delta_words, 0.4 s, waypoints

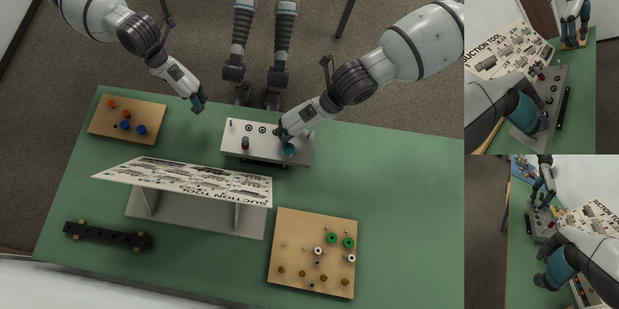R -157 872 515, 0 100 0, 73 0 -68, 32, tips 21 32 153, 34 84 155, 9 85 154. L 145 880 406, -4 100 7, 86 0 51, 12, tips 21 -35 154, 23 -81 155, 9 -54 93. Base. Camera 1772, -3 93 36, 100 3 0

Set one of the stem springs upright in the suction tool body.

R right 0 open 1t500500500i500500500 L right 4 up 3 away 5 tipnear 16 ccw 2 tipleft 1 close 1t500500500i500499500m500500501 B500500500
